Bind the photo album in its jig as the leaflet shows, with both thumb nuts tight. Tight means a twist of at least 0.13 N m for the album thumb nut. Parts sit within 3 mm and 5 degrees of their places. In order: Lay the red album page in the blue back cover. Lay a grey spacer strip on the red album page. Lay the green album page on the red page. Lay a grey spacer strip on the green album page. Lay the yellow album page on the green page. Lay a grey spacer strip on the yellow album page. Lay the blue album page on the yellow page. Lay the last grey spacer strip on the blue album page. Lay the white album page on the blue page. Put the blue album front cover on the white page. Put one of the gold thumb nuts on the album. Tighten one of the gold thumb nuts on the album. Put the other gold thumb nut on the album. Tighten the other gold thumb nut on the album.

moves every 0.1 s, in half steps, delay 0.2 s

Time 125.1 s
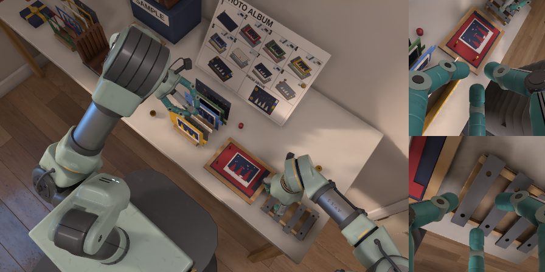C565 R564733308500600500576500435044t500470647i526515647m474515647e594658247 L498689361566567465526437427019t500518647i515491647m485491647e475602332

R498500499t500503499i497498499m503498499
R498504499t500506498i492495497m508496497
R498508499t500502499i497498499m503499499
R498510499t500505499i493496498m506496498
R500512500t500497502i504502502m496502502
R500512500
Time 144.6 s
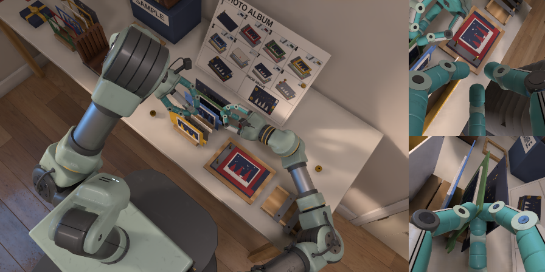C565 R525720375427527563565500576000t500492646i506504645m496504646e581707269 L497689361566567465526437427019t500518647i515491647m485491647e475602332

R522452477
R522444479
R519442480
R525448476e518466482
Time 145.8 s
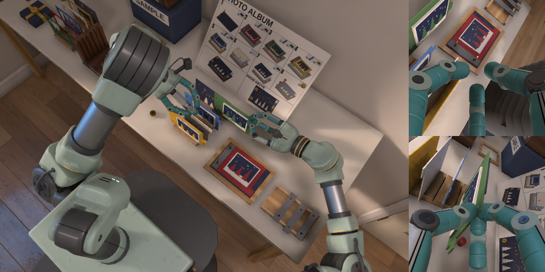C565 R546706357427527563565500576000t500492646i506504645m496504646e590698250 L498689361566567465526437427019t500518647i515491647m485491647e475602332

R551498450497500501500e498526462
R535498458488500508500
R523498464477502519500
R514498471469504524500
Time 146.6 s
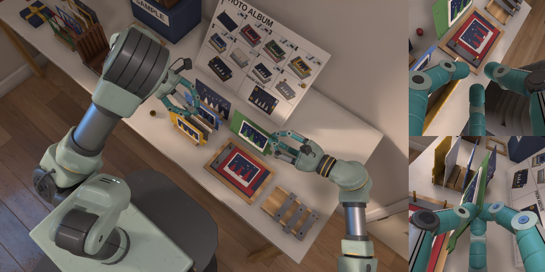C565 R558707344424528559565524572000t500492646i506504645m496504645e591700240 L498689361566567465526437427019t500518647i515491647m485491647e475602331

R500508478463504528500
R498508480463504528500
R497508481464504529500
R494510482464504529500
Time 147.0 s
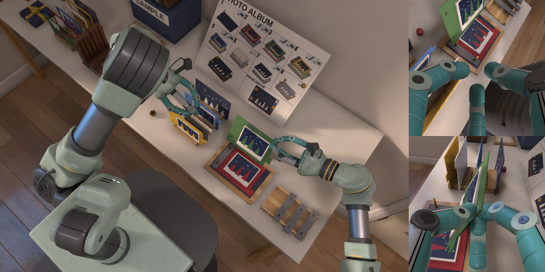C565 R559708340421528555561549562000t500492646i506504645m496504645e592699239 L498689360566567465526437427019t500518647i515491647m485491647e475602331

R494512482464504529500
R493512484463504528500
R493512484463504526500
R493514486466504525500
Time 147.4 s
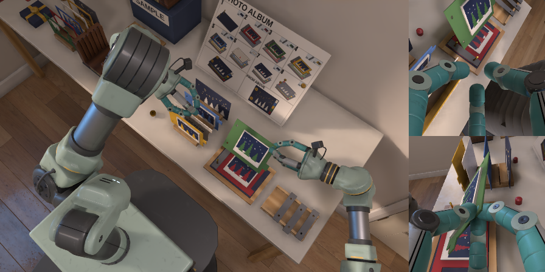C565 R558711337418526551553570549000t500492646i506504645m496504645e592699238 L498689361566567465526437427019t500518647i515491647m485491647e475602331

R493518486469502524500
R494522489469502524500
R492524488470502525500
R491528490469504522500
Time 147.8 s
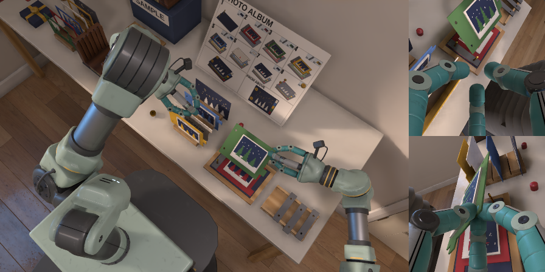C565 R558714335416523548542584534000t500492645i506504645m496504645e591700238 L498689360566567465526437427019t500518647i515491647m485491647e475602331

R491532490469504522500
R491532490469504522500
R491532490471504523500
R491530490471504523500
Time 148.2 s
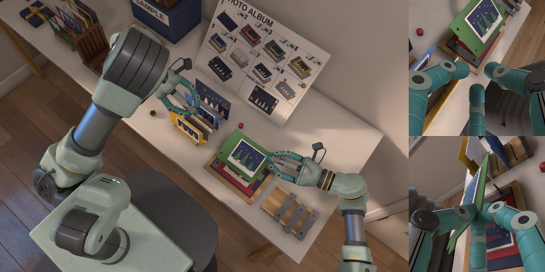C565 R557719333414520546531593517000t500492645i505504645m496504645e591702238 L498689361566567465526437427019t500518647i515491647m485491647e475602331

R491530490471504523500
R490526492471502523500
R492522493471502523500
R493516495478502517500
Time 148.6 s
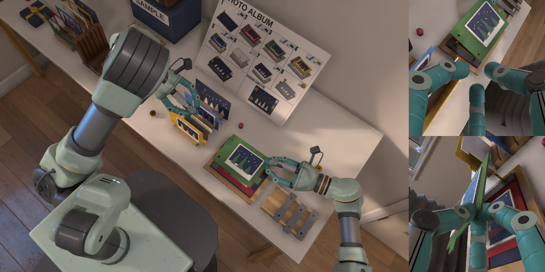C565 R556724332412516545519598501000t500492645i505504645m496504645e590705237 L498689361566567465526437427019t500518647i515491647m485491647e475602331

R495512496485502511500
hold
hold
hold
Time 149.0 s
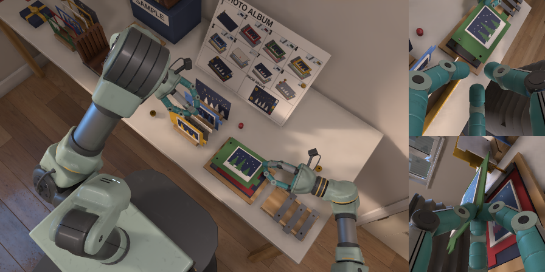C565 R555727331411514544511599491000t500492645i505504645m496504645e589706238 L498689361566567465526437427019t500518647i515491647m485491647e475602331

hold
R497498501
R497502501499500502500
R499506502
R499508502
R501510503497498501500
R501510503
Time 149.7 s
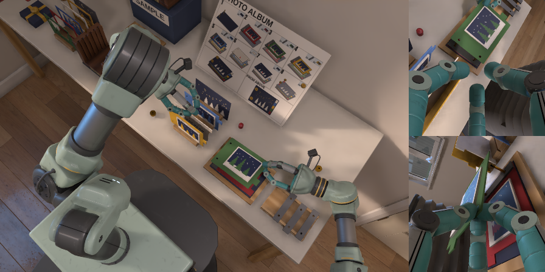C565 R556728331411513544510599490000t500492645i505504645m496504645e589707238 L498689361566567465526437427019t500518647i515491647m485491647e475602331

R501508503
R499506502499500502500
hold
hold
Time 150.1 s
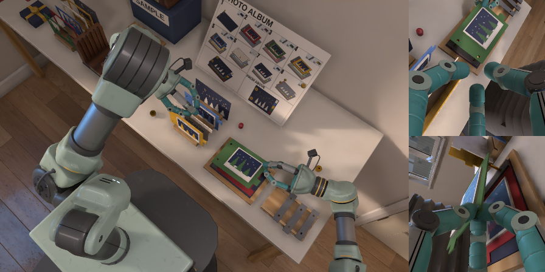C565 R556729332411513543510599489000t500492645i505504645m496504645e588708240 L498689361566567465526437427019t500518647i515491647m485491647e475602331

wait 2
R496498500
R497500501
R497504501
R498506499
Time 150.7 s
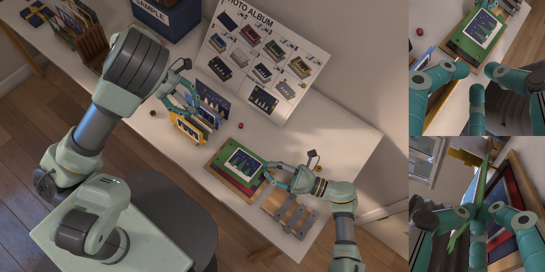C565 R556730332411513543509599489000t500492645i505504645m496504645e588708240 L498689361566567465526437427019t500518647i515491647m485491647e475602331

R496508498
R496508498
R496508498
R496506498499500497500
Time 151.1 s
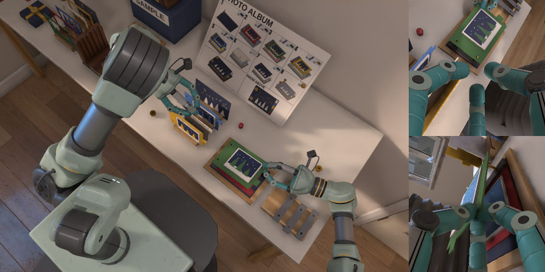C565 R556732332411513543509599489000t500492645i505504645m496504645e588709240 L498689361566567465526437427019t500518647i515491647m485491647e475602331

R496506500497500497500
R497504501495500496500
R497504501495500496500
R497502501496500494500
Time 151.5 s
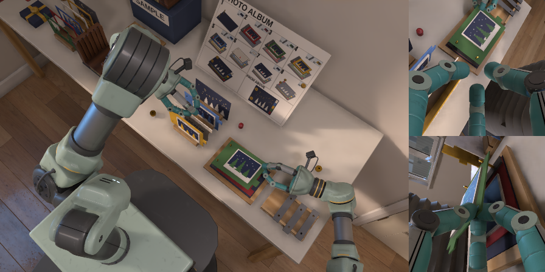C565 R556733332411514543510599488000t500492645i505504645m496504645e588709241 L498689361566567465526437427019t500518647i515491647m485491647e475602331

R496502500496500494500
R496500500496500494500e504488506
R496500498
hold
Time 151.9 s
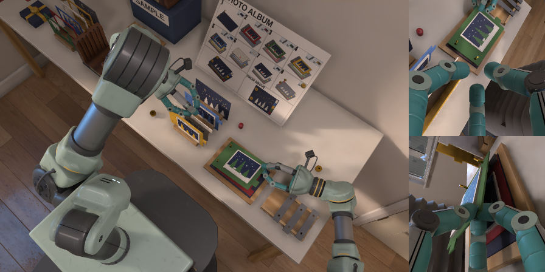C565 R556734332411518543513598485000t500492645i505504645m496504645e588708241 L498689361566567465526437427019t500518647i515491647m485491647e475602331

R496500498
hold
hold
Rt500516491i481488486m519488485
Rt500501500i499500500m501500500
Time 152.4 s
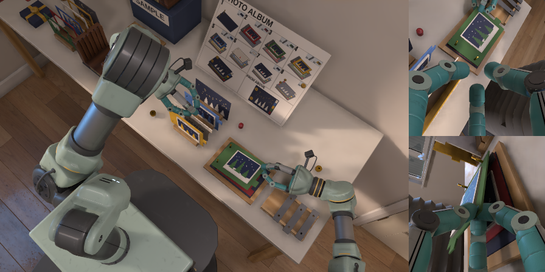C565 R556735332412519543514598485000t500492645i505504645m496504645e589707241 L498689361566567465526437427019t500518647i515491647m485491647e475602332

Rt500499500i501501500m499501500
Rt500498500i502501500m498501500
Rt500497499i503501499m497501499
Rt500492499i506503499m492503499
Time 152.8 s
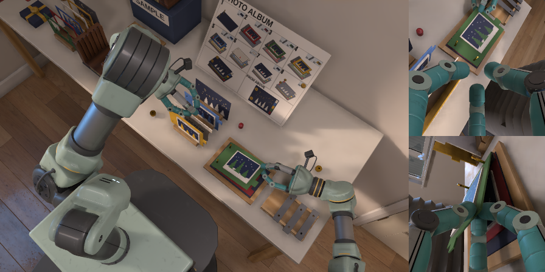C565 R556735332412519543514598485003t500490647i508506646m494506646e589707241 L498689361566567465526437427019t500518647i515491647m485491647e475602332

Rt500491500i507503500m492503500
Rt500495501m493502501
Ri504501501
hold
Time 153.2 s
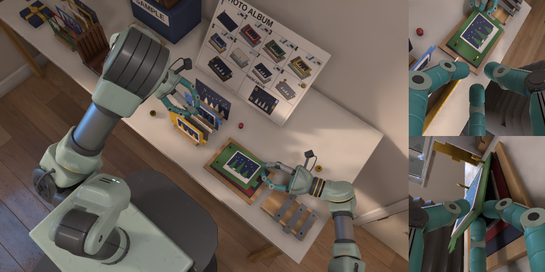C565 R556735332412519543514598485018t500481646i514509646m487509646e589707241 L498689361566567465526437427019t500518647i515491647m485491647e475602332

R498498499497500497500m498500500
R502502496494500493500
R504504495490500487500m499500500
R506506492487500484500
R508506490485500483500
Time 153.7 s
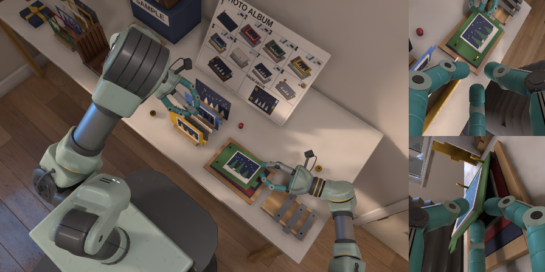C565 R556735332412521542515597483020t500482647i515509646m484509646e589706241 L498689361566567465526437427019t500518647i515491647m485491647e475602332

R512504487483500482500
R515498485484500481500
R519492480484500481500
R518490482485500483500
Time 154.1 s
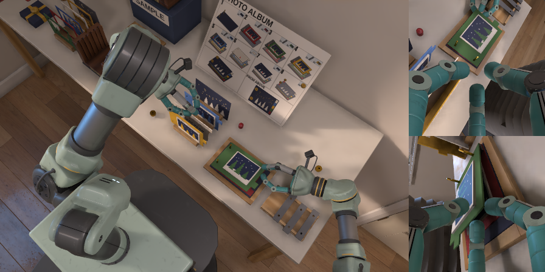C565 R558737330414533540524594475020t500482647i516509646m484509646e591702240 L498689360566567465526437427019t500518647i515491647m485491647e475602332

hold
hold
hold
hold
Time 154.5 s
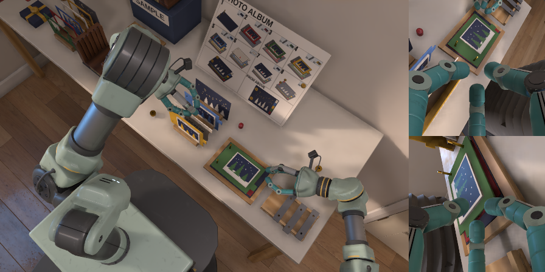C565 R561736327418543537532589468020t500482647i516509646m484509646e592698238 L498689360566567465526437427019t500518647i515491647m485491647e475602332

R503486493495502487500t500491500i507504500m493504500
R507478483490502477500t500489500i509505500m491505500
R512470475485504468500
R512472470482504465500
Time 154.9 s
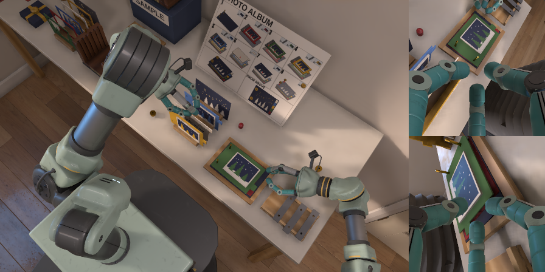C565 R562735327420548537536587466031t500475647i520511646m480512646e593695237 L498689361566567465526437427019t500518647i515491647m485491647e475602332

R511474468480504464500
R509476467480504464500
R510480465480504464500
R511482463480504464500
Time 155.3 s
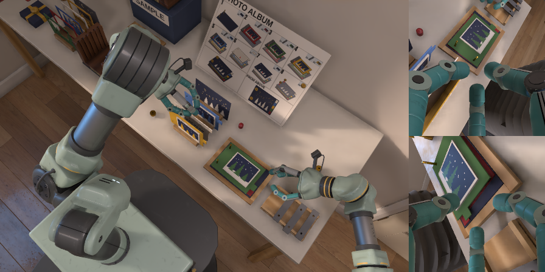C565 R565732322432566532551574457041t500471647i524514646m475514646e595686233 L498689360566567465526437427019t500518647i515491647m485491647e475602332

R509486463480504464500
R509488463480504464500
R507490462480504464500
R506492464482504465500
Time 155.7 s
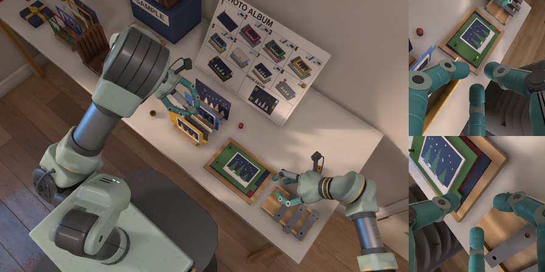C565 R567730315448581526563557448041t500471647i525514646m475514646e596679230 L498689360566567465526437427019t500518647i515491647m485491647e475602332

R504494465482504465500
R505498467480504464500e501462507
R505500467479504466500
R504502469479504466500
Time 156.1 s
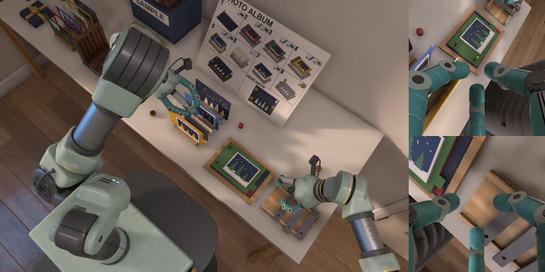C565 R569730309466592518572538441041t500471647i525514646m475514646e596673229 L498689361566567465526437427019t500518647i515491647m485491647e475602332

R502506473480504464500
R500506474480504464500
R500506478482504465500
R501508481483504467500
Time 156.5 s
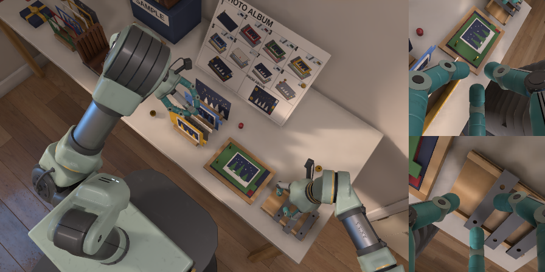C565 R571732304485599508576516437041t500471647i525514646m475514646e596668232 L498689361566567465526437427019t500518647i515491647m485491647e475601332

R502510486488504478500
R503512488
R500508494
hold
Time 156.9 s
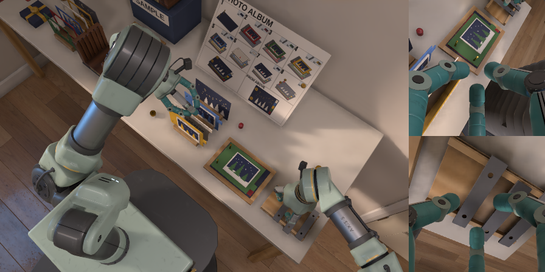C565 R572734302499600501575501434041t500471647i525514646m475514646e596665236 L497689361566567465526437427019t500518647i515491647m485491647e475601332

hold
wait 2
R498502499
R498506499
R500510500
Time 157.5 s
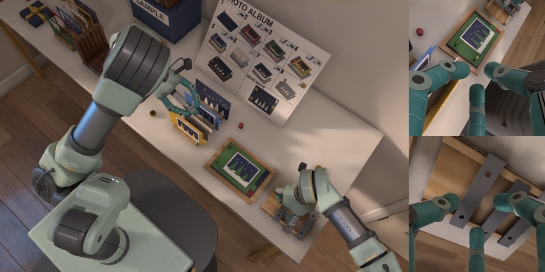C565 R572735301500600500575500434041t500471647i525514646m475514646e596666236 L498689361566567465526437427019t500518647i515491647m485491647e475601332

R500512500
R498512499
R498512499
R497512501
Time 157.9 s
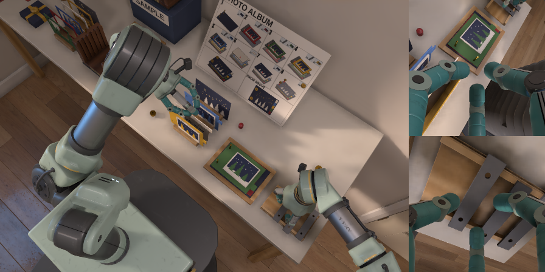C565 R572737301500600500575500434041t500471647i525514646m475514646e596667236 L498689361566567465526437427019t500518647i515491647m485491647e475601332

R497512501
R497512501
R498512499
R496512498
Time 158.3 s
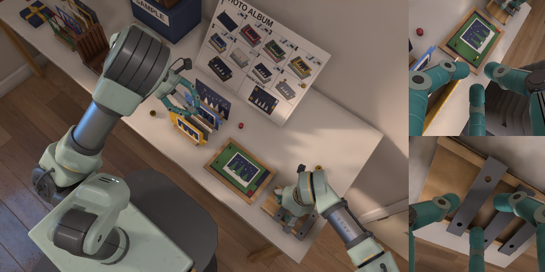C565 R572739301500600500575500434041t500471647i525514646m475514646e596668236 L498689361566567465526437427019t500518647i515491647m485491647e475601332

R496512498
hold
hold
hold
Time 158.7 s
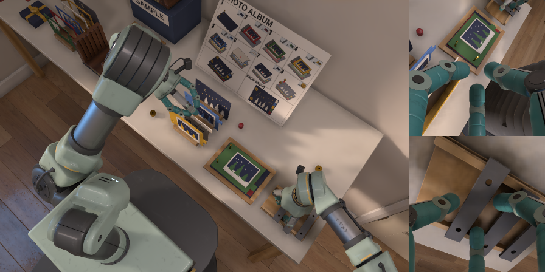C565 R572741301500600500575500434041t500471647i525514646m475514646e596670236 L498689361566567465526437427019t500518647i515491647m485491647e475601332

R498498499t500501500
Rt500506500i496498500m504498500
hold
Rt500506500m504498500
Rt500506500i496498500m504498500
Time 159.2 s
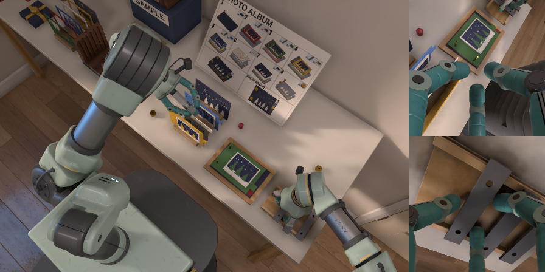C565 R572742301500600500575500434035t500475647i522513646m478513647e596670236 L498689361566567465526437427019t500518647i515491647m485491647e475601332

Rt500501499i496498500m504497500
Rt500500499i501500500m504497500
Rm505496500
Rt500506498i497497498m503498498
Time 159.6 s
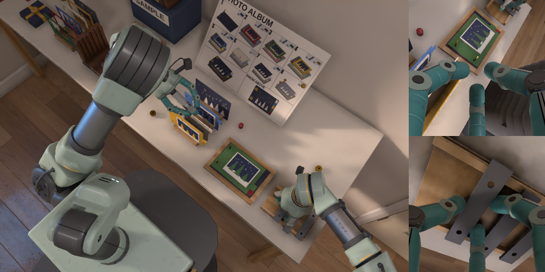C565 R572742301500600500575500434031t500476647i520512647m480512647e596670236 L498689361566567465526437427019t500518647i515491647m485491647e475601332

Rt500510497i490494496m507495496
Rt500514495i486491494m511493493
Rt500513495m511491493
Ri493492496m510490494
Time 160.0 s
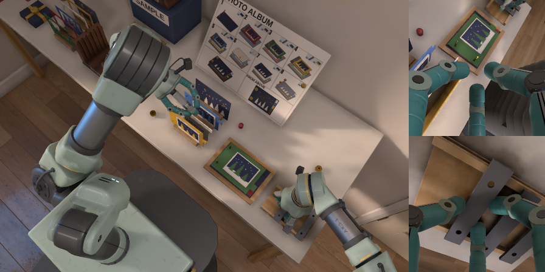C565 R572742301500600500575500434025t500478646i516511645m484512646e596670236 L498689361566567465526437427019t500518647i515491647m485491647e475601332

Rt500512495i498494499m504491497
Ri500494499m501493499
R497494501
R497486501i499492498m501491498
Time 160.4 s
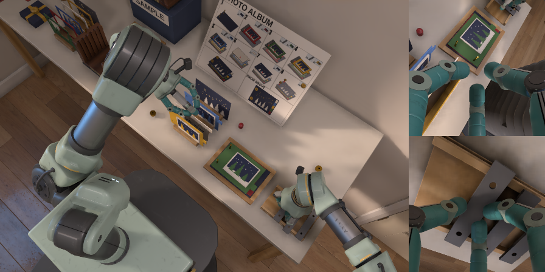C565 R572742301500600500575500434018t500479646i512509644m489510644e596670236 L498689361566567465526437427019t500518647i515491647m485491647e475601332

R497476501
R496464500
R492454503
R482448512i500492498m500491498
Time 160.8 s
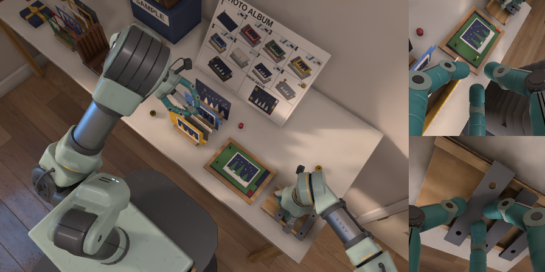C565 R572739301500600500575500434018t500479646i512509644m488509644e596668236 L498689361566567465526437427019t500518647i515491647m485491647e475601332

R472448525
R460460535500498500500
R452476543
R446488547501498503500i501492499m499491499
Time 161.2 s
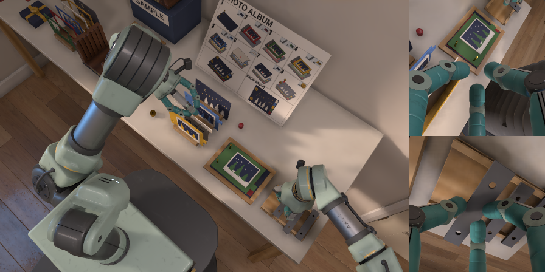C565 R569732304500600500575500434018t500479647i512508644m488508644e596664240 L498689360566567465526437427019t500518647i515491647m485491647e475601332

R440492551503500503500
R437494554503500503500
R431492558503500503500
R427492561503500503500
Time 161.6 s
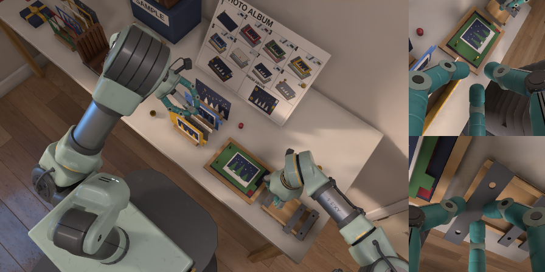C565 R560730313498600501576502435018t500478647i513508644m487508645e594664250 L498689361566567465526437427019t500518647i515491647m485491647e475601332

R427492563503500503500
R426494565503500503500
R426494565503498503500
R423496566503498503500
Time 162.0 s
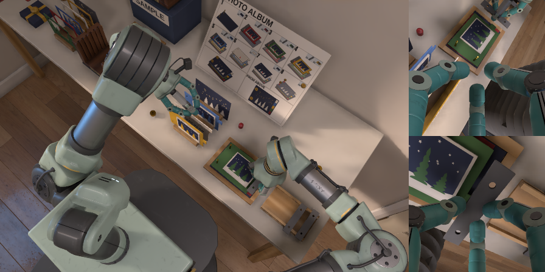C565 R549729323497600502576504435018t500478647i513508644m487508645e590665264 L497689361566567465526437427019t500518647i515491647m485491647e475601332

R424496564
R424498564505500504500
R427500561t500514494i502492499m500492498
R430502560
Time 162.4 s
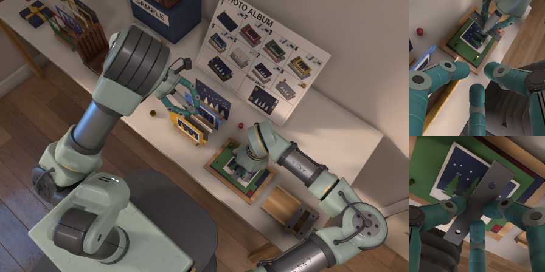C565 R537729334495600504576506435018t500478647i513508644m487508645e584666278 L497689361566567465526437427019t500518647i515491647m485491647e475601332

R436504556504500502500
R450506542
R467508528
R482506512
